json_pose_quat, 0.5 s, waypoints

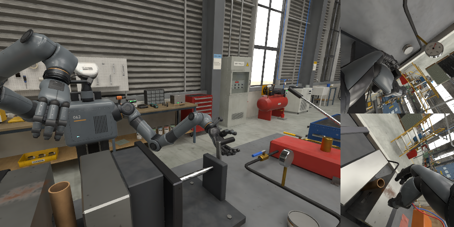R 617 -113 416, 1 -32 -95, 100 8 -2, 58, tips 17 10 124, 27 84 125, 6 84 124, -16 84 121. L 682 542 256, 97 -6 22, -22 4 97, 60, tips 18 -6 123, 27 -82 125, 6 -83 125, -16 -83 121. Camera 1128 -42 549, -85 48 -22, 50 87 -2
{"right": {"position": [0.617, -0.113, 0.416], "rotation": [0.113, 0.669, 0.726, -0.114], "gripper": 0.058, "thumb": [0.017, 0.010, 0.124], "index": [0.027, 0.084, 0.125], "middle": [0.006, 0.084, 0.124], "ring": [-0.016, 0.084, 0.121]}, "left": {"position": [0.682, 0.542, 0.256], "rotation": [0.576, 0.447, 0.434, 0.529], "gripper": 0.060, "thumb": [0.018, -0.006, 0.123], "index": [0.027, -0.082, 0.125], "middle": [0.006, -0.083, 0.125], "ring": [-0.016, -0.083, 0.121]}}

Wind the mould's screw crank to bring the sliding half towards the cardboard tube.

{"right": {"position": [0.616, -0.111, 0.417], "rotation": [0.114, 0.669, 0.726, -0.114], "thumb": [0.017, 0.009, 0.124]}, "left": {"position": [0.601, 0.550, 0.245], "rotation": [0.577, 0.447, 0.434, 0.529], "gripper": 0.056, "thumb": [0.017, -0.011, 0.124], "index": [0.027, -0.083, 0.125]}}
